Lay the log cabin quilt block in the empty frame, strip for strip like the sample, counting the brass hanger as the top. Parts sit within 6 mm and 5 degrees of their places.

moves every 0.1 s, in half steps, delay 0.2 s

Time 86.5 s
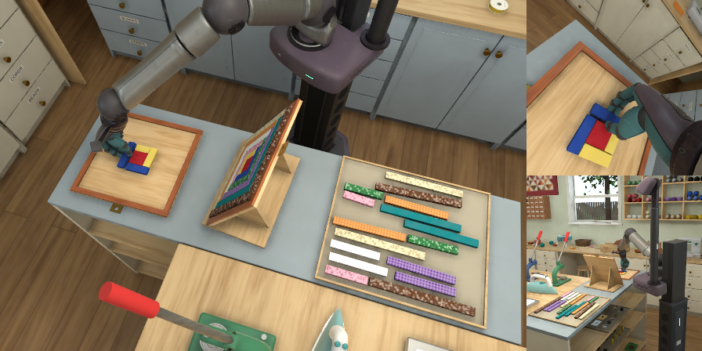C563 R397750397529596493408529527017t514528624i523560625m506560625r489543556l478541551e480647426

Rt500499500i500501500m500501500
Rt500497500i500503500m500503500
Rt500496500i500504500m500504500
Rm500503500
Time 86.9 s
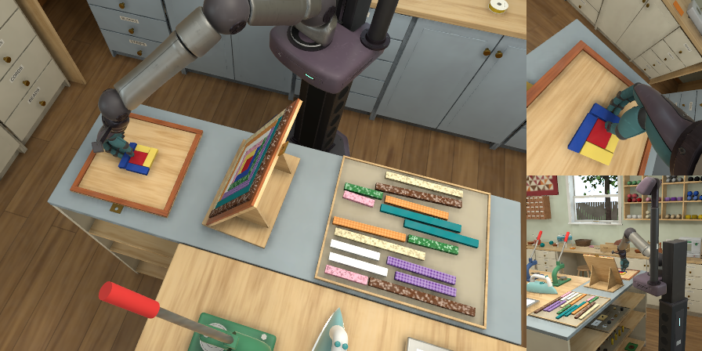C563 R398750396529596493408529527019t514527625i524561625m506561626r489543556l478541551e480647425

Rt501500500i500503500m500504500r500500503l500499502
Ri500503500r500499504l501498505
Ri500502500r500498507l500499504
Rt500501500
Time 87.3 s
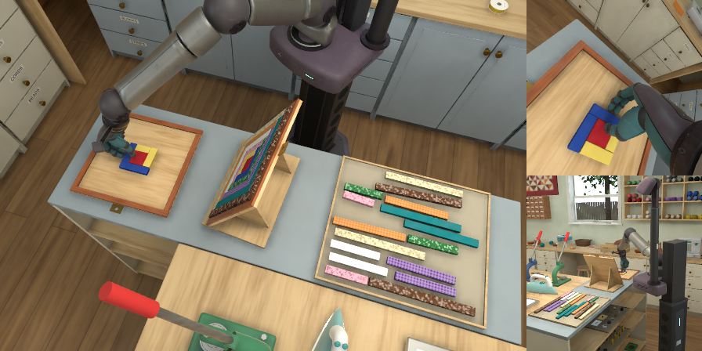C563 R398750396529596493408529527026t514524625i524565625m506565626r490542556l478541552e480647425

Rr500501503l500500502
Rr500500502
Rr500500502l501500502
Rl501500502
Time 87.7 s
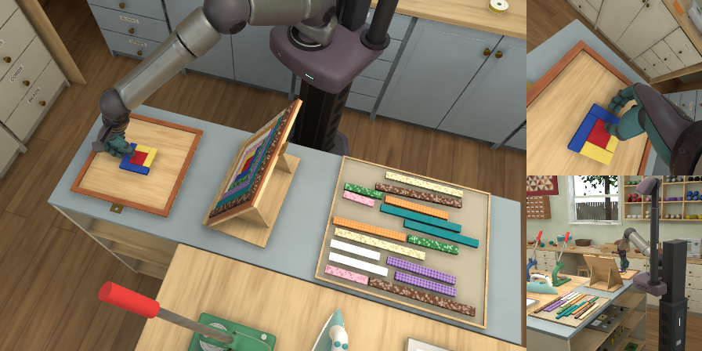C563 R398750396529596493408529527026t515526625i524567625m506567626r490541563l478540556e480647425

Rr500500502
Rr500499501
Rl500499501
R500492502
R500482502
R510470499t500501500
R531462495500498500500l501500500
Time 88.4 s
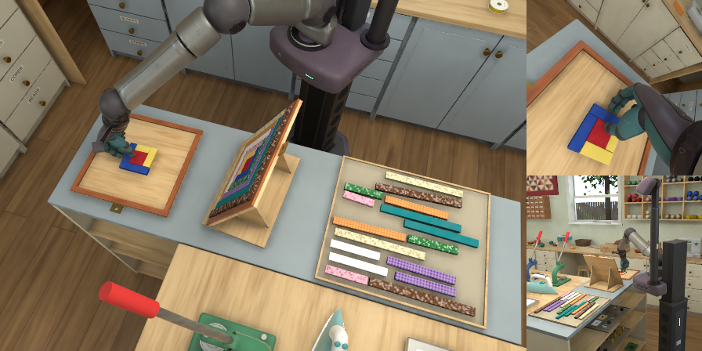C563 R398750396529596493408529527026t515526625i524567625m506567626r490540566l478539559e480647425

R557452490500494500500
R584436485500490502500
R609422479500484502500
R627408477502480504500
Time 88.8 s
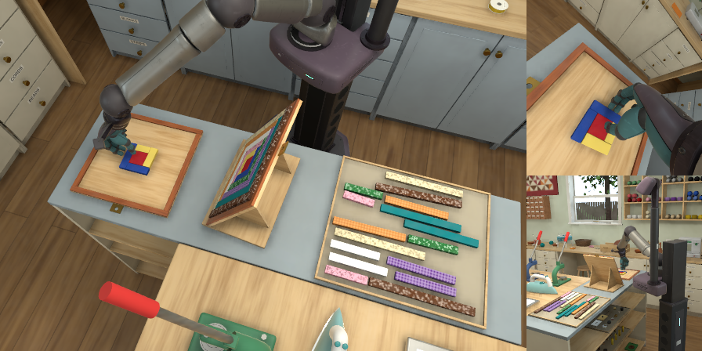C563 R402744396529596493408529526025t515527625i524567625m506567626r490540566l479539559e484642426

R637400476502476504500
R641396479502474504500
R643394479500472504500
R641392479500470504500
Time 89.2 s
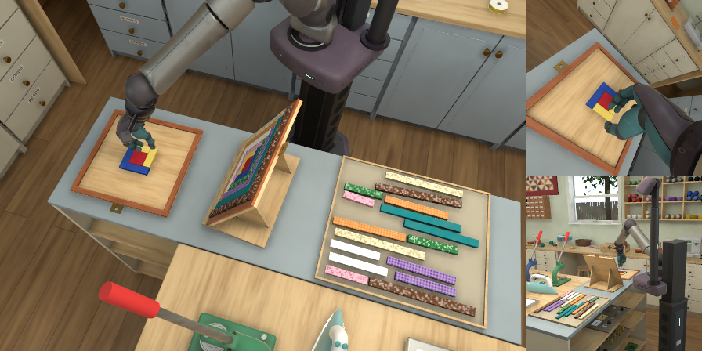C563 R421731392527596496405527516025t515527625i524567625m506567626r490540566l479539559e500626428

R641392479501466506500
R641392481501464506500
R643392481499462506500
R643392483499462506500
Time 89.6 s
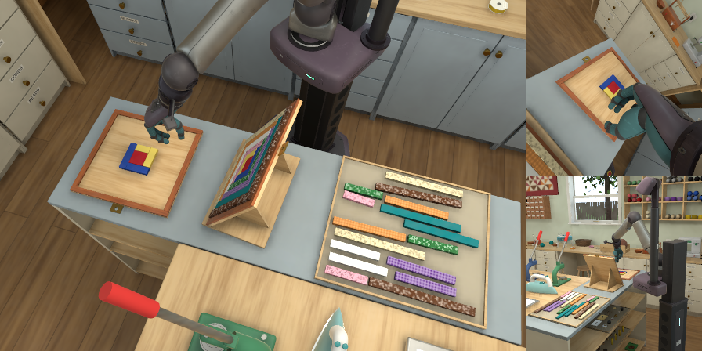C563 R444713388524597500403524500025t515527625i524567625m506567626r490540566l479539559e519612439

R643392483499460506500
R645394483499460506500
R647398483497458506500
R651404484497458506500
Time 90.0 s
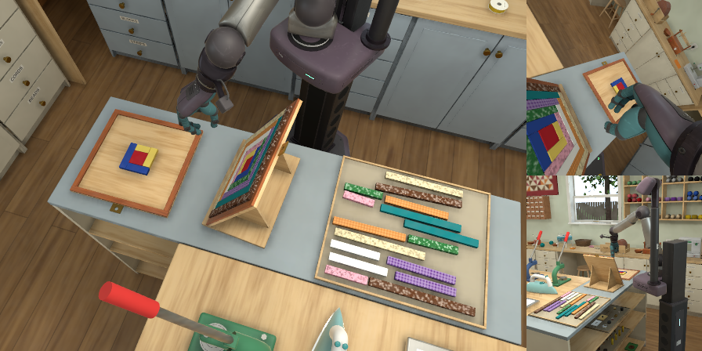C563 R467696385519598505404520479025t515527625i524567625m506567626r490540566l479539559e532603456

R655414484495458508500
R661424483495458508500
R665446481495458506500
R669474478495458506500
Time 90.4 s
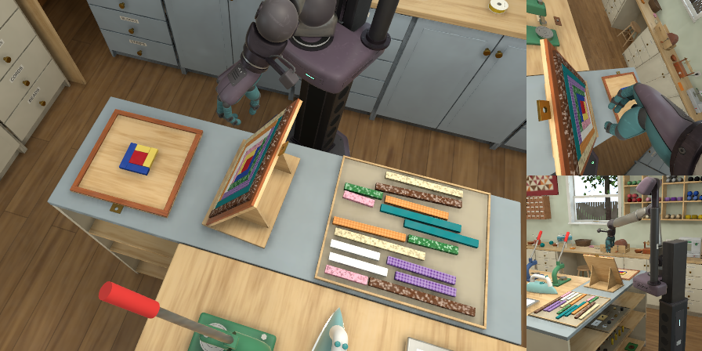C563 R492680381513599507411515457025t515527625i524567625m506567626r490540566l479539559e536600473

R666512473495460506500
R658550471495460506500
R644584469496460504500
R630610470494462503500
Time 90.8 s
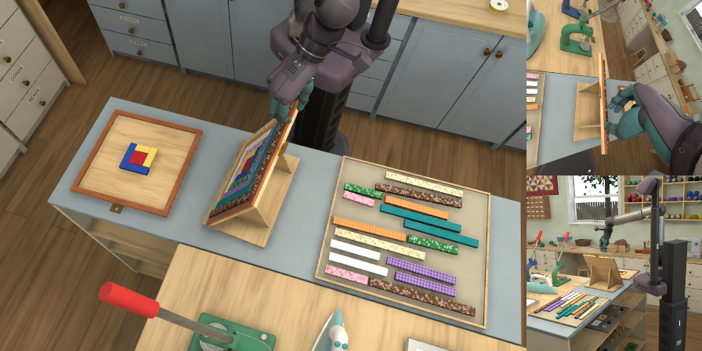C563 R519674377507599507423510437025t515527625i524567625m506567626r490540566l479539559e536600480

R614628470494464501500
R600640470494466501500
R590646469494468501500
R584652469494470501500
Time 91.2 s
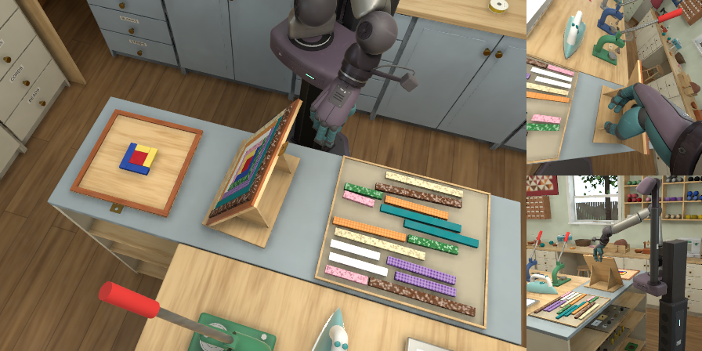C563 R541690372503600505439506421025t515527625i524567625m506567626r490540566l479539559e538600472

R578654470494472501500
R569654471494474501500
R561644474496478500500e595558398
R551628477496484500500e600562414
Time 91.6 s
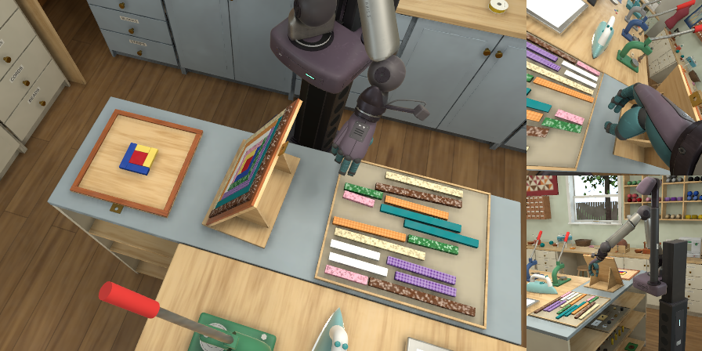C563 R556714366501600503453503412025t515527625i524567625m506567626r490540566l479539559e545604454

R540604482496488500500e591558435
R528578487
R517552492498496500500
R509526495498498500500
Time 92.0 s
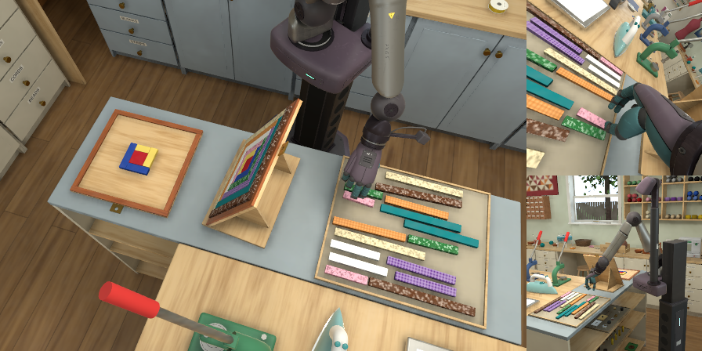C563 R565736361500600501463501407025t515527625i524567625m506567626r490540566l479539559e560613439

R502510498
hold
hold
hold
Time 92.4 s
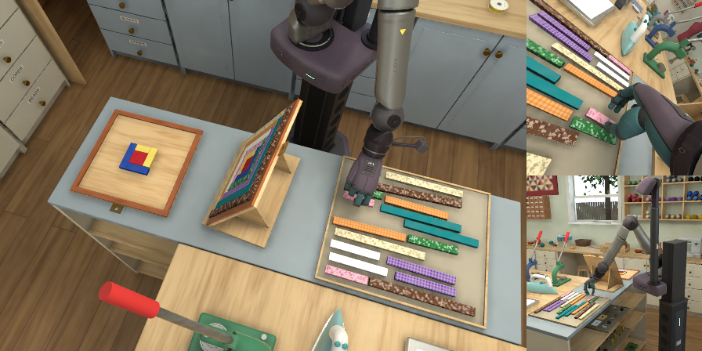C563 R568743360500600500465500406025t515527625i524567625m506567626r490540566l479539559e566618435

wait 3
R498500502
hold
hold
R498498504
hold
hold
R500514502
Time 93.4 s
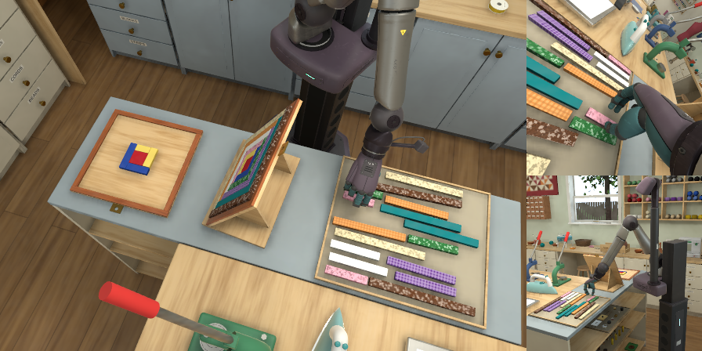C563 R567743360500600500465500406025t515527625i524567625m506567626r490540566l479539559e566618435

R500528500
R500534500
R498528502
hold
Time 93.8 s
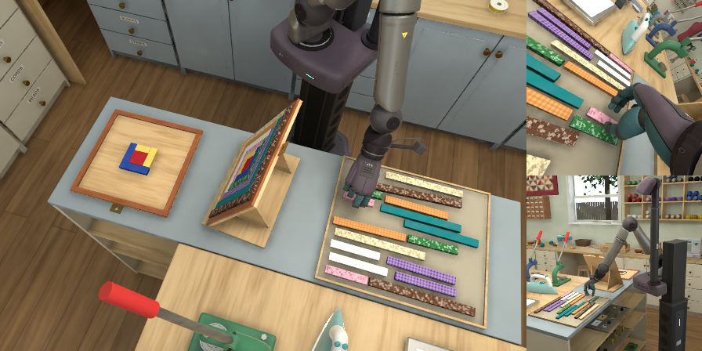C563 R567746360500600500465500406025t515527625i524567625m506567626r490540566l479539559e568619435

R498506502
R496502496
R495502491
R493502487
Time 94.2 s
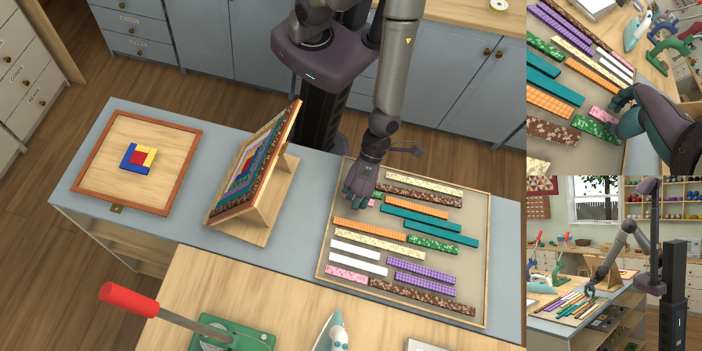C563 R567748360500600500465500406025t515527625i524567625m506567626r490540566l479539559e572622433

R494500485
R493500487
R495498491t500500499
R496500496
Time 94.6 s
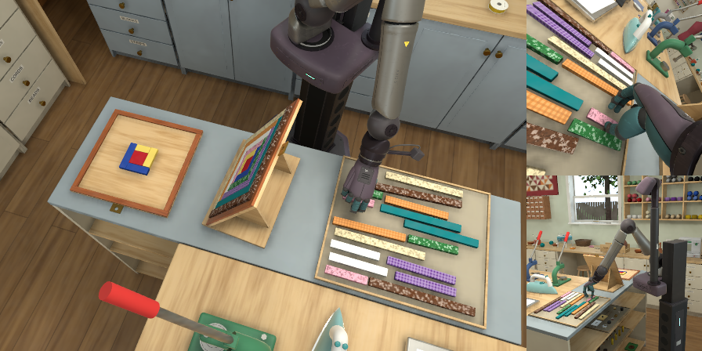C563 R566749357500600500465500406025t515527625i524567625m506567626r490540566l479539559e571622432

R498498498
R500492500
R500484502t500499500i500501500m500501499
R503474510m500501500
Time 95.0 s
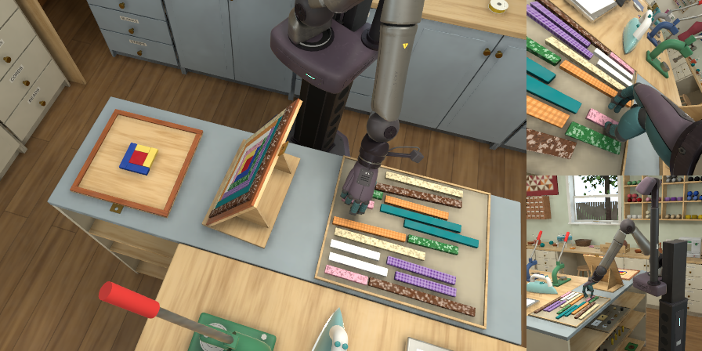C563 R566749356500600500465500406025t515526624i524567625m506567626r490540566l479539559e570623431

R504470519i500501500m500501500
R504476517
hold
hold
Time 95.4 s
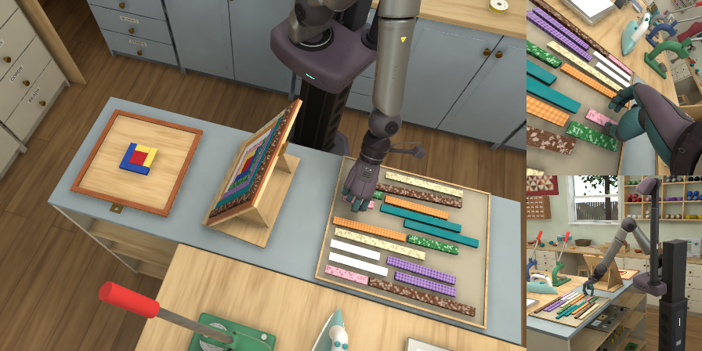C563 R566745358500600500465500406027t515526624i524568625m506568625r490540566l479539559e568620433

hold
R498498502
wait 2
R500500504500498500500t500502500i500499500m500498500
R501502506500494500500t500506499i499497499m500496499r500501498l500500499
R501504506500492500500t500501500i500499500m500499500r500501500l500501500
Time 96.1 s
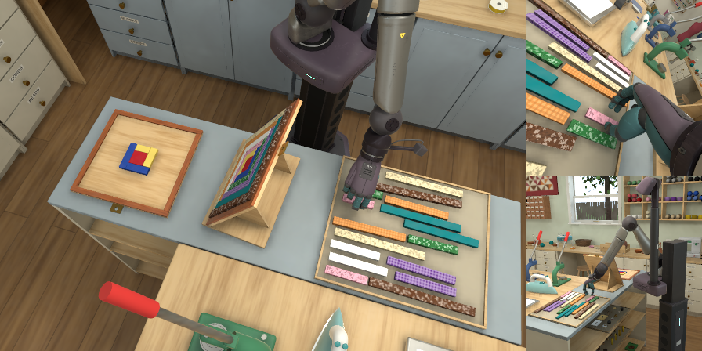C563 R567744358500600500465500406027t515526624i524568625m506568625r490540566l479539559e566619434

R503506506500492500500t500505499i500497499m500497499r500500499l500500499
R502512504500494500500t500498501i500501501m500501501r500500501l500500501
R500516502t500498501m500501500
R500522502
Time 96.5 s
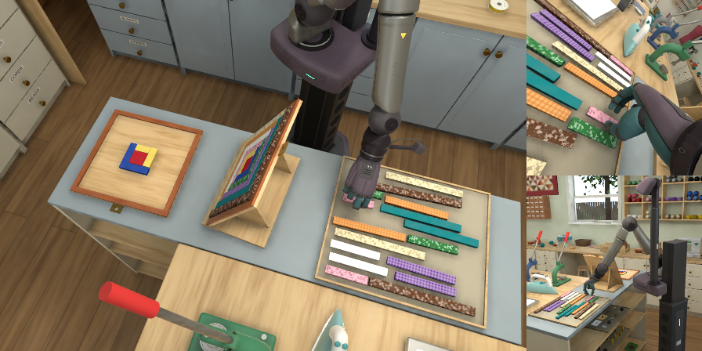C563 R567745359500600500468500405022t515529623i524566625m506566625r490541565l479539559e567619434

R498522500
R498518498
R497508494
R497502494
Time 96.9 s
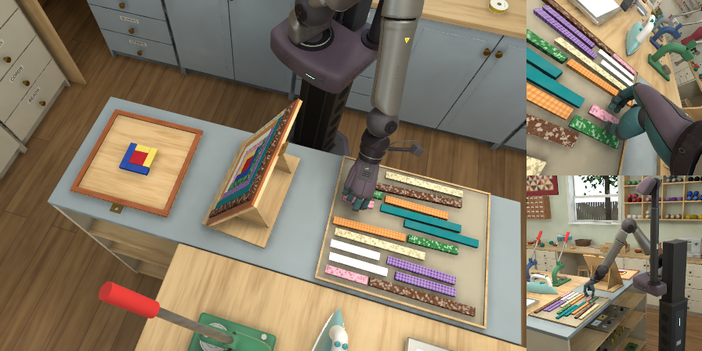C563 R567748359500600501470501405024t515527624i523567626m506567625r490540566l478539560e571622433

hold
R500504502
R499508506
R499508508
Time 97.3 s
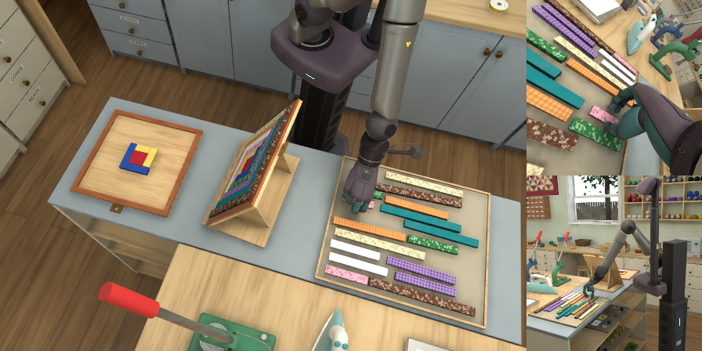C563 R567749358500600500470500405025t515527624i523567626m506567625r490540566l478539560e572623432

hold
Rt500499500
hold
R500502502t500498500
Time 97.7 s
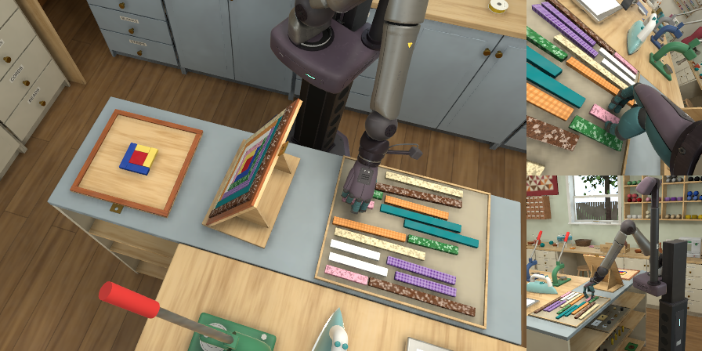C563 R567750358500600500470500405024t515528624i523567626m506567625r490540566l478539560e574624432

Ri500494499m500496500
hold
Ri500494500m500496501
Ri500496500m500495500
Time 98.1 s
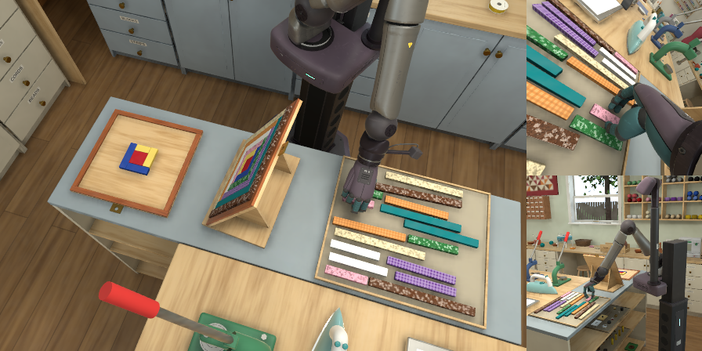C563 R567750358500600500470500405024t515527624i523566626m506566625r490540566l478539560e574624432

Rt500499500i500496500m500495500
Ri500495500m500494500
Ri500495500m500495500
Rt500502500i500500499m500499499
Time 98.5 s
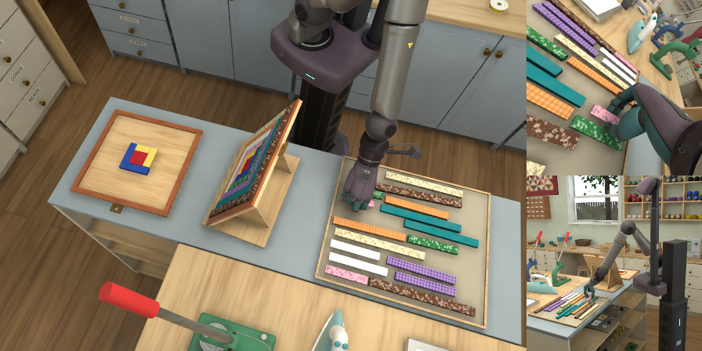C563 R567750358500600500470500405018t515526624i523559625m506560625r490540566l478539560e574624432

Rt501508499i499499499m500498498r500500499l501500499
Rt501512497i499497498m499497497r500500497l501500497
Rt501512498
Ri499494498m500494498r500500497l501500497
